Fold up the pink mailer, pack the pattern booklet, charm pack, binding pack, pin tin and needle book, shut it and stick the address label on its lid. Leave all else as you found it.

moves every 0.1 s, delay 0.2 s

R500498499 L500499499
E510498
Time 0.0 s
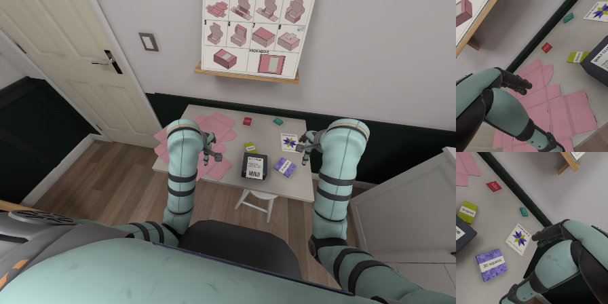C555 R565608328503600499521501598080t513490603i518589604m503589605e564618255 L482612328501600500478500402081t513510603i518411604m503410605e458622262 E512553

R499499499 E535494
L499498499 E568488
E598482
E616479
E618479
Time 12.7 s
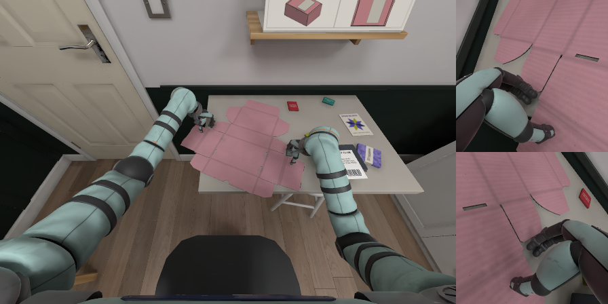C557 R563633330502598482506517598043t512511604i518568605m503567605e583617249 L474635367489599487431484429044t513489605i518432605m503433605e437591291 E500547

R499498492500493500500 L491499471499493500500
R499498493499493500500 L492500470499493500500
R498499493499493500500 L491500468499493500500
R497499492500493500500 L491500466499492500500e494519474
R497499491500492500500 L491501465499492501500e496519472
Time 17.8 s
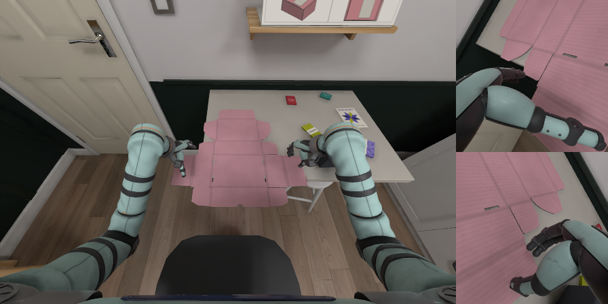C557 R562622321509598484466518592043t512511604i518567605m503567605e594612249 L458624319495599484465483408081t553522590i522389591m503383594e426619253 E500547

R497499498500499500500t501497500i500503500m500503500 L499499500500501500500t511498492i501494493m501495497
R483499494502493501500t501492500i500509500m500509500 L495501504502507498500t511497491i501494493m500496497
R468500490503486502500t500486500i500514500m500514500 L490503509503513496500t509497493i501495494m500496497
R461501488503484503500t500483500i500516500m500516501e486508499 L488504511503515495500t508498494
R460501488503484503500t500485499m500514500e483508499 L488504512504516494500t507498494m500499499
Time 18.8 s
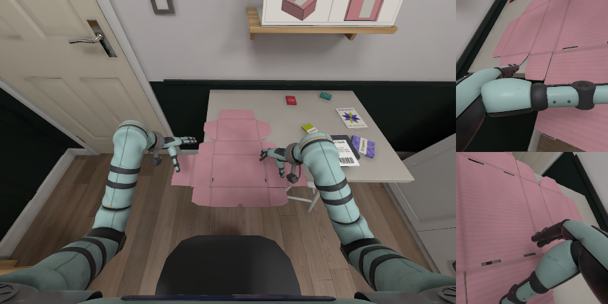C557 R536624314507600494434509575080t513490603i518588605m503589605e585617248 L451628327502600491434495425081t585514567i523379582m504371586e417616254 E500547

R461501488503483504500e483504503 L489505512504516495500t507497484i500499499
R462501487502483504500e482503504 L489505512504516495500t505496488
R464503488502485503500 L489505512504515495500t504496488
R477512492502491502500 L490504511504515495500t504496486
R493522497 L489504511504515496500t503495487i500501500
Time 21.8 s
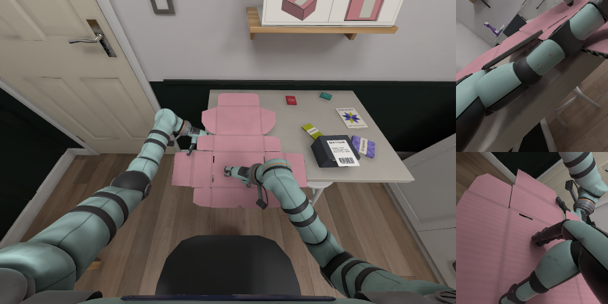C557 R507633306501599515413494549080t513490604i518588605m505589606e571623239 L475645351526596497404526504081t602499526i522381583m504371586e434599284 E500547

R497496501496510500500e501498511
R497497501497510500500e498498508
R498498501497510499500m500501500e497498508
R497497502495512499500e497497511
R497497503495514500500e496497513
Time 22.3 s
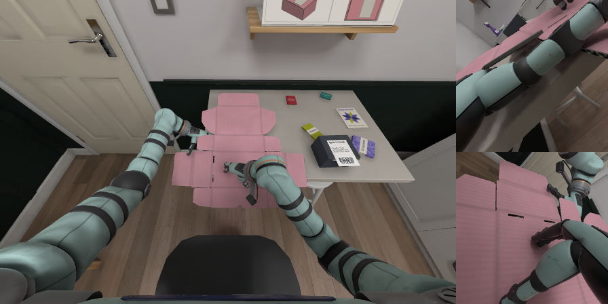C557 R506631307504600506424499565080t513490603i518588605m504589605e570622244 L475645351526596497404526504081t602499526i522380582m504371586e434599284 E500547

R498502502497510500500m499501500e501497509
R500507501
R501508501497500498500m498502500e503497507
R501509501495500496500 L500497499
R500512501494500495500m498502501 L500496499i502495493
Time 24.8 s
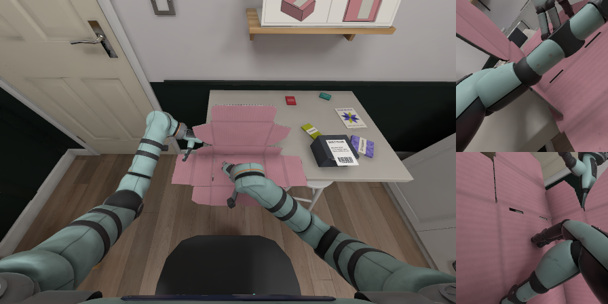C557 R503634309525596513437507577080t513490603i517586605m503589606e568620254 L474636339526597498403526503081t602499526i523376578m504371586e427608274 E500547

Ri503505499m502501500 L500503489i508496494
Rm501496500 L500504490i515499498
R504512504i505504499m501494500 L500504492i515502501
Rm501493500 L500502496501502500500i514507509
Ri507501500m502493500 Li512514515
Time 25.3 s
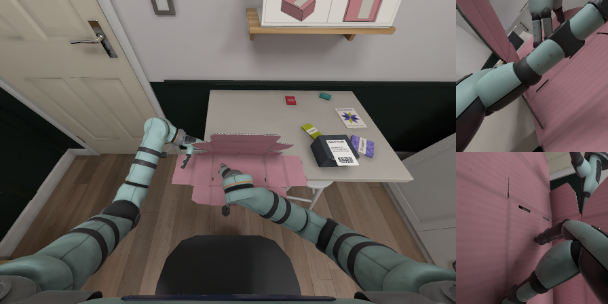C557 R503634308537590523436507576080t513490603i513590603m503596605e568618258 L474637333526596497404526503081t602499526i518372571m504371586e425612268 E500547

Ri507500501m502492501 Li507514515
Ri508499501m502492501 Li499514514
R502510502495501496500i508498501m502492501 Li491513513
R502511502i509497502 Li485512511
Ri509496502m501494502 Li486507506
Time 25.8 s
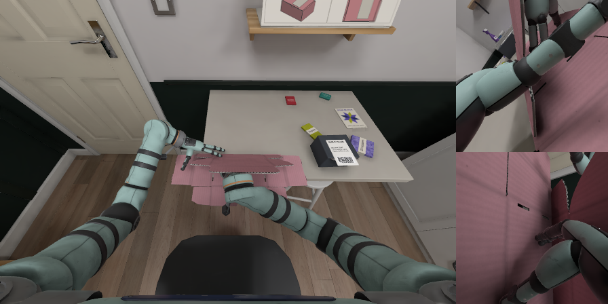C557 R503634309538590523436507577080t513490603i514593602m503592604e568618258 L474637332527596498404527504081t602499526i530381582m504371586e425613267 E500547

Ri509495502 Li488499497
Ri510494502m501496502 Li497489488
Li509486485
Ri510494503m501498502 Li516487485
Ri510493503 L501500500i516490485
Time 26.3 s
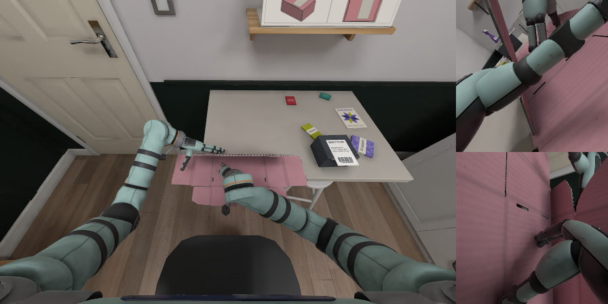C557 R503634309537590523437507577080t513490603i515592603m504588605e568618258 L474638332527596498404527505081t602499526i510385586m503370585e425613267 E500547

Ri511493503m500499501 Li515497493
Ri511492503 L500499501i514503502
Rm499500501 L500496507i511508509
Ri511492503m499501501 L500493515i505509512
Ri512491503 L501495522i495507510
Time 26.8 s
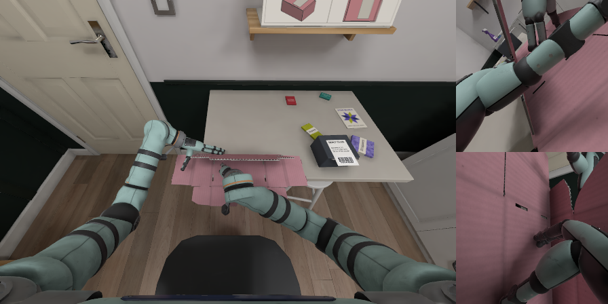C557 R503634309537590523437507577080t513490603i516591603m504587605e568618258 L474638332526596498404526504081t602499526i528373571m504371585e425612267 E500547

Rm500501501 L501498525i485503505
Rm500502501 L501502525i486500500
Ri512490503m500502500 L501506523i486498496
L500505514i494498496
Ri511489503m500503500 L500501505i502499498
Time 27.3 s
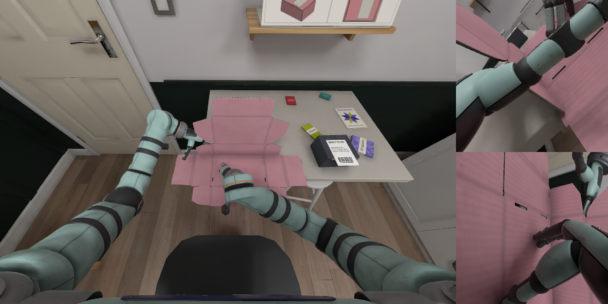C557 R503634309537590523437506578080t513490603i517591603m504588606e568618258 L474636342526596497404527505081t602499526i523381584m504371585e428606278 E500547

Li510499500
Ri511487504 Li514500501
Rm500501499 Li514503503
Ri511486504 Li512504502
L499500501i505503502
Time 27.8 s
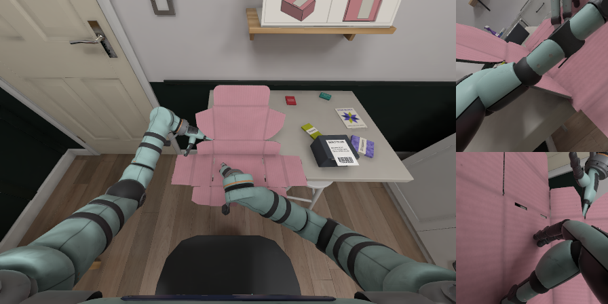C557 R503634309537590523437506578080t513490603i517592603m503590606e568618258 L474638347526597498404526505081t602499526i524379580m504371585e430603281 E500547

Ri511486504 L499501501i495499500
Rm500499500 Li486497498
Ri511485504 Li486496497
Li486497496
R502512499 Li491499497
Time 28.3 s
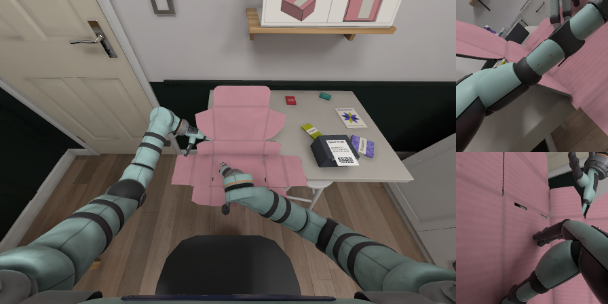C557 R503634309537590523437506578080t513490603i517591603m503591605e568618257 L474638347526597498404526505081t602499526i526380582m504371585e430603280 E500547

Ri512484504 Li501501501
Li510502502
L489502499i514503503
Ri511483504 L470508497500499500500i514504503
L458512496500498500500i513503502e484504492
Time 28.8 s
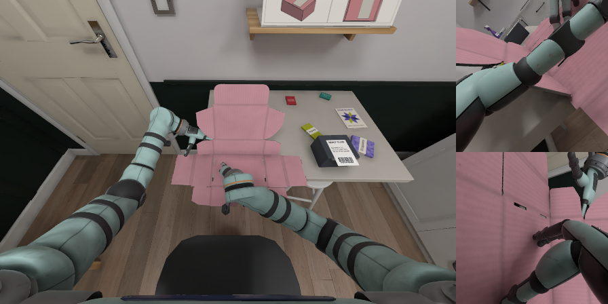C557 R503634309537590523437506578080t513490603i518591604m503590605e568618257 L474638347526597498404526505081t602499526i518379580m503371585e430603280 E500547

Ri510482504 L455514496500498500500i502500500
L464509490i493498499
L481500480i490497498
Ri510482504 L496493474
Ri510481504 L506491471i495498498
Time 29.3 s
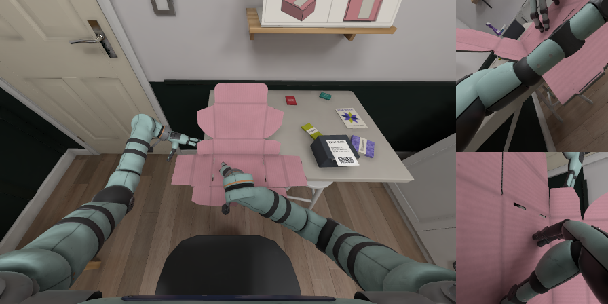C557 R503633309537590523438506578080t513490603i518591604m503590605e568618257 L455644344527596499404527502081t602499526i530381583m504371585e421605275 E500547

L513492474i496499498
L518494479499500499500i499498498
L520496486i503499498
Ri509480504 L522498491i503500500m502500499
L521499496i502501501m503499498e513505498
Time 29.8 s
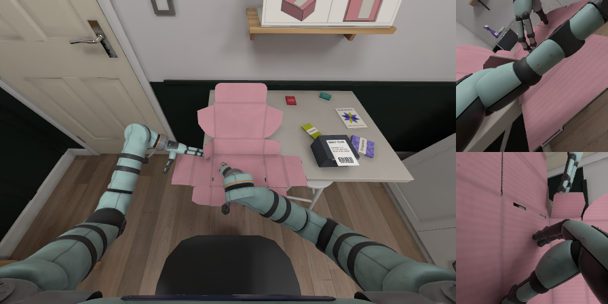C557 R503634309537590523438506578080t513490603i518590604m503590605e568618257 L458640330526597499403526501081t602499526i519379580m502372586e417613262 E500547

L519501499i501501501m504498497
L517502502m503497497
Ri509479505 L515503505m501497498
L511502506m498499499
Lm494502502
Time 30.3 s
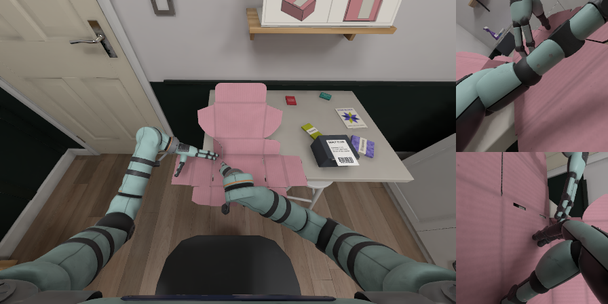C557 R503633309537590523438506578080t513490603i518590604m503590605e568618258 L469641328526596498404526502081t602499526i522380581m506370584e423615261 E500547

L501499501m492502502
Lm491496494
L494498497m494494492
Ri509479504 L483494492m498494492
L472493492m505495492
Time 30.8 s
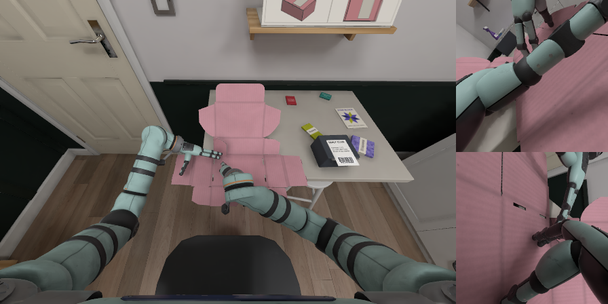C557 R503634309537590523438506578080t513490603i518590604m503590605e568618257 L472641329527596498404527502081t602499526i522380581m500371586e425615263 E500547

Ri508479504 L463494497m510495492e479496495
L468496500m507502503
Ri508478505 L485498500m502506509
Lm498507510
hold
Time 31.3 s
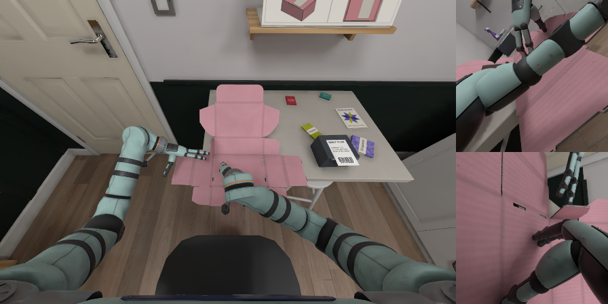C557 R503633309537590523438506578080t513490603i518590604m503590605e568618258 L457638326527596499404527502081t602499526i522380581m506364575e415614260 E500547

Ri508478504
hold
Lm500501501
hold
hold
R502506498t500505501i503488503m500494500 L486499485500499500500
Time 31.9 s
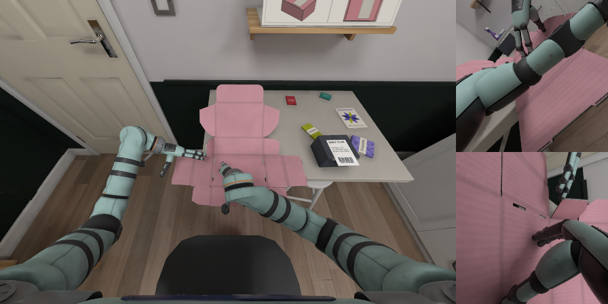C557 R503633309537590523438506578080t513490603i518590604m503590605e568618257 L456638326527596498404527502081t602499526i522380581m504371586e415613260 E500547

R502499498494499495500t500511501i501487501m500489500 L471499469500498500500
R502492497495499498500t500512501i500486501m500488500 L467498461500497500500
R503488498496499501500t500512500i500485501m500488500e501497505 L470498458500497500500e481502457
R507490503496494503500t500511500i499489500m500488500 L481496454500496500500e489503452
R511496509494487505500t500505500i499494500m500495500 L493495450499494500500e495504447
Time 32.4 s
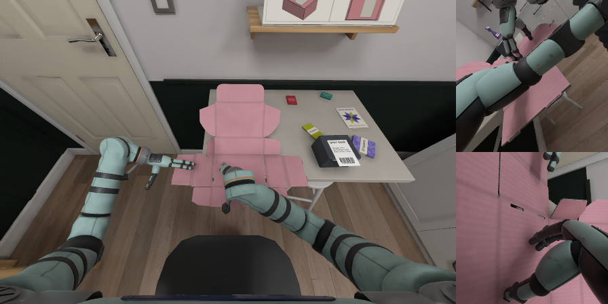C557 R504631308537591519437509577064t513501605i518577605m503578605e567618255 L445638312526596500404526498081t602499526i522380581m504371586e407614246 E500547

R512500511493485505500t500505500i500495500m500495500 L498496448499493500500e500502443
R512500510493484505500t500510500i500495500 L500498448499493500500e505500442
R511500509493484506500t500501500i500498500m500498500 L504505451499493498500e518501443
R511499509494485506500t500507499i500494499m500497499 L510514455500492497500e531502445
R512500510494485506500t500498500i500501500m500499500 L517520459500492496500e544501447
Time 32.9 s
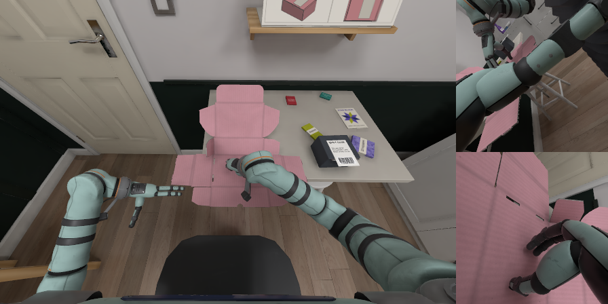C557 R508630313524596517419510558042t513513605i518567605m503569605e579612263 L441637286526596504405526486081t602499526i522380581m504371586e405616216 E500547

R513501511494485506500 L521524461500492496500e545495451
R512500512494485505500 L525524466500492496500e533488456
R511500511493485505500 L528521475500493497500e520486466
R511499511493485506500 L535515493500496498500e507494487
R510500510494485506500 L542510511e497504508
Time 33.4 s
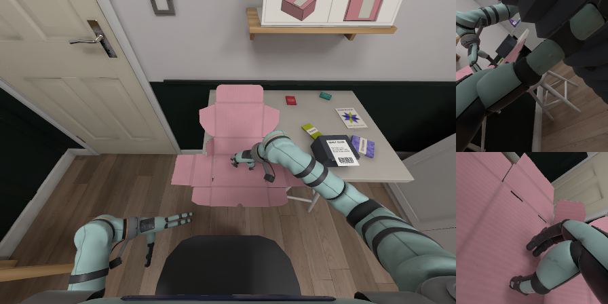C557 R514630319510599510405507531043t513512605i518567605m503567605e589605268 L452649266532594509410533471081t602499526i522380581m504371586e425614188 E500547

R508506508496489504500 L545509518e493510519
R505511505498494502500 L544506520e491511524
R502513501499497501500 L540498524e492514532
R501512499 L533489527e491514537
R501512498 L518482518e491508527
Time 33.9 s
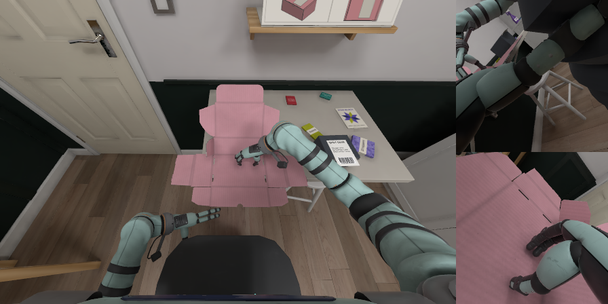C557 R518634323501600503401500511043t513511605i518567605m503567605e591602270 L476655272533594510411534469081t602499526i522380581m504371586e425616191 E500547

Rm500501500 L505476508m497498498
L501475507m496498497
Rt501501500 L501476510m496497496
L500478514m498497496
Rm501502501 L500481518m500496495
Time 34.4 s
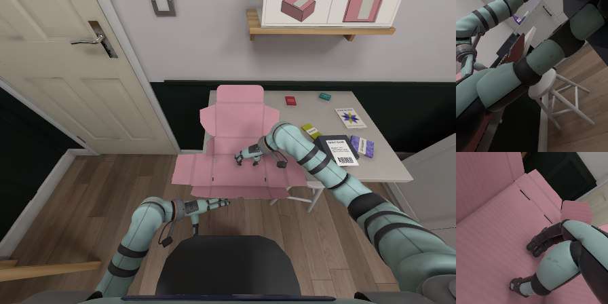C557 R518634324501600503401500510044t512510604i517567605m503567605e591602272 L482645281533594510411534469081t602499526i522380581m502372587e422620204 E500547

Rt502501501 L500485521m501496495e499505524
L501489522m500494492
Rt502502501i500501501 L500495523m496493490
Rm500502501 L499500523m490492489
L499503521m485494490
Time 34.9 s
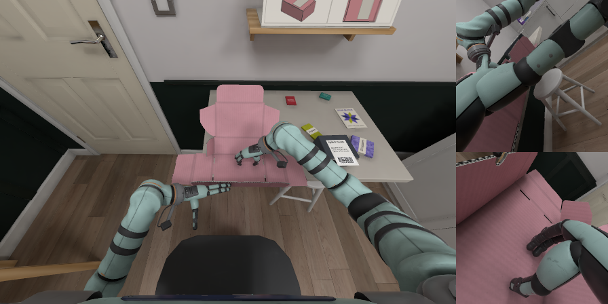C557 R518634324501600503401500510044t512510604i518567605m504567605e591602272 L483638291533594510411534470081t602499526i522380581m509372586e419622217 E500547

Rm500502501 L499505519m484498497
Rt503502500i501501500 L499508516m484505505e507502509
L500508513m488507508
Rm500503501 L501505508m496511513
Lm504513515
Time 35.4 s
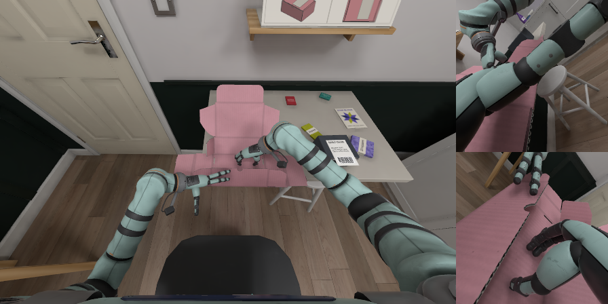C557 R518634324500600503400500510044t512511604i518567605m504567605e591602272 L482641300534594510411535471081t602499526i522380581m496366578e420623226 E500547

L499502502m509515516
Ri501501501 Lm512516516
Rt503502501 L499503501499499502500m511517515
Rm499503501 Lm505515512
Lm495509508
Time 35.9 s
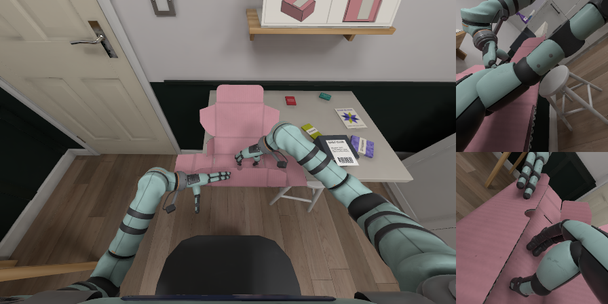C557 R518634324500600503401500510044t512511604i518567605m504567605e591602272 L483641302535593511412536470081t602499526i522380581m510374588e421623227 E500547

Lm485503503
Ri501501500 Lm485498498
Lm484494493
Rt504501501 Lm484492490
Rm500502501 L500500501m484493489
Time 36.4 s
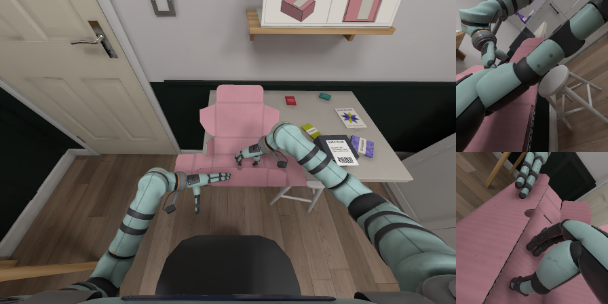C557 R518634324500600503401500510044t512511605i518568606m503568605e591602272 L482641301534593511411536471081t602499526i523380581m509374589e421623227 E500547

Rt504501500 L500495493m484497494
L499491484m490503502
Ri500502500 L499492478m500507510
L500495474m512509513e499498475
L499502473m516510513e502497471
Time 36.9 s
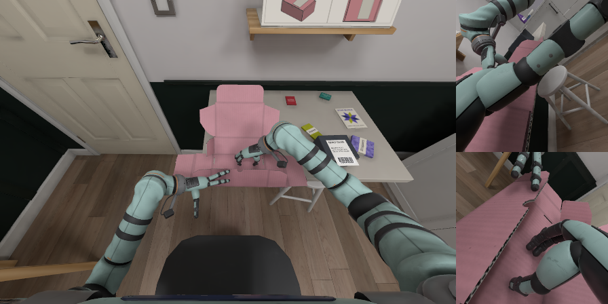C557 R518634324500600503400500510044t513511605i518567606m504568605e591602272 L482638297533594511411535470081t602499526i523380581m492366578e420622224 E500547

Rt504502500i500502500m499502501 L499507475m515513513e502496471
L500505484m507503503
Lm498496495
Lm494492492
hold
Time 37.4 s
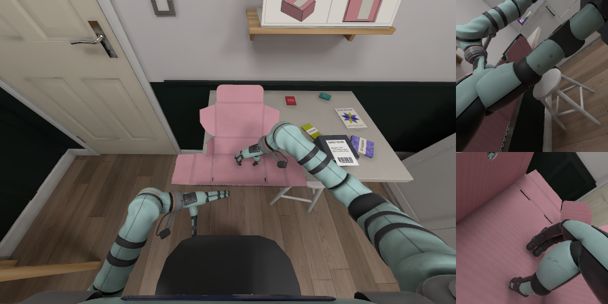C557 R518634324500600503400500510044t512511604i518568605m503568605e591602272 L482640285533594511411535470081t602499526i523380581m510379594e420621210 E500547

Lm497497497
Rt504502501 L487502505499505501500
L470504512499511503500
L460504516499514503500e461489532
Rm500501501 L458505517499515503500e465487532
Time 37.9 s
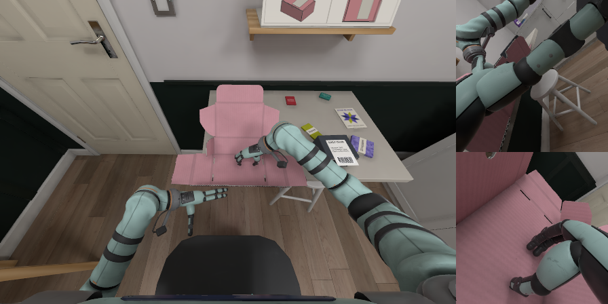C557 R518634324500600503400500510044t512511604i518568605m503568605e590602272 L478641286532594508409533475081t602499526i522380581m504371586e416620212 E500547

L459506517499515504500e468485531
L460506517500515504500e472484530
L470502519500511503500m500500499e482487528
L485496522m499499499e492492526
Rt504503500 L497492525m499499498e499496525
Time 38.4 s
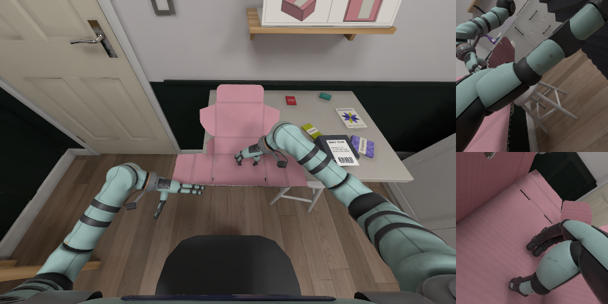C557 R518634324501600503400500510044t513511605i518567605m503568605e591602271 L457644294528596500404528499081t602499526i522380581m504371586e398613229 E500547

L505491526m497499498
Rm500502501 L512492524m495499498
L519493520m494498497
L526495514m494498498
L531498508m497501502
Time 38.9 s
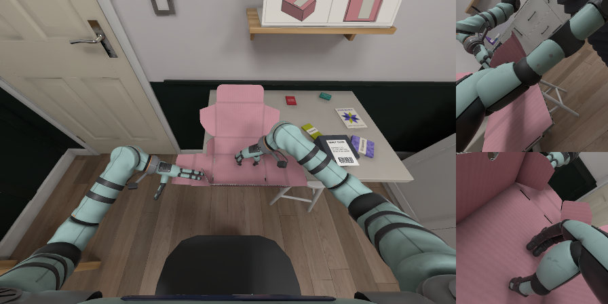C557 R518634324501600503400500510044t513510604i518567605m504568605e591602271 L456641308526596498404526503081t602499526i522380581m503371585e397610244 E500547

L528500502m501503505
L521502497m506504505e514508501
L516503495m509503503
Rt504503501 L512503494m505500499
L508502496m500497497
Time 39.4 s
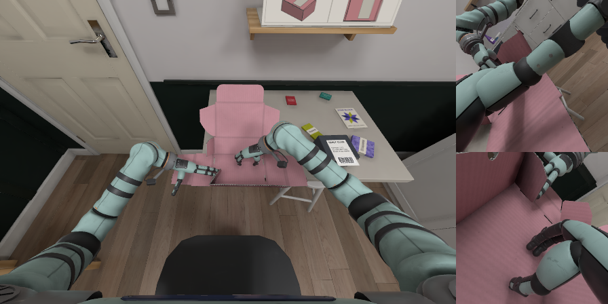C557 R518634324500600503400500510044t513511604i518568605m504568605e591602271 L470641310526596499404526503081t602499526i522380581m503374589e405613250 E500547

Li501501502m497497497
Rt504503500 Li501502503
hold
L493497505
L483493511i501500499
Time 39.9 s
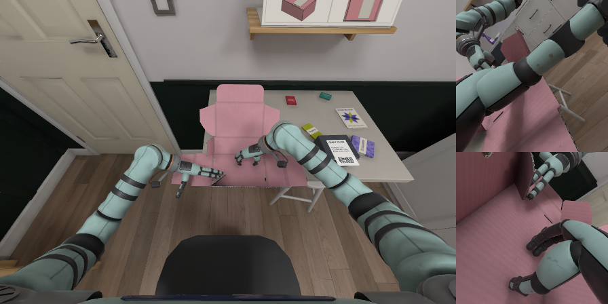C557 R518634324501600503400501510044t513511605i518568605m504568605e591602271 L472641309526596499404526502081t602499526i522380583m504371586e407614249 E500547

Ri499502501m499502502 L475493510i501498497
Rt504503501 L473495504i501497496
L472496501i500498498
L471497499i499500500e487494493
Ri500502500m500502501 L475499486499495500500e488499476
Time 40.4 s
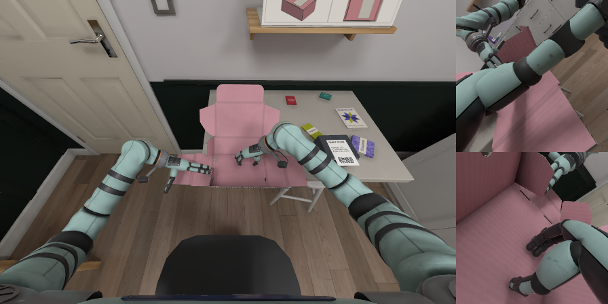C557 R518634324500600503400500509044t512511605i518567606m503568606e591602271 L461639312526596499404526502081t602499526i523379581m504371586e401611250 E500547

L482500469499488500500e488503453
L486500460500484501500e492504440
Rt504504500 L487500458500483500500e497502436
L489509464500483500500e507502439
Ri500503500 L492522472499484500500e520505446
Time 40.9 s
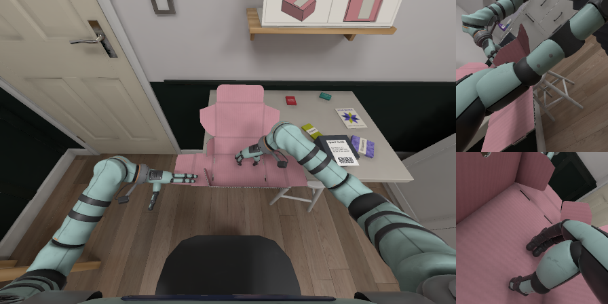C557 R518634324500600503400500510044t513511605i518567606m503567606e591602271 L449639298526597504405526484081t602499526i522380581m504371586e395610231 E500547

Rt504504499i500503499 L501530481499484500500
L512532489500484500500
Rm500502501 L515522507500488501500
Ri500501500m500502501 L512506527
Rt505504500i500499500 L506490526e500508526
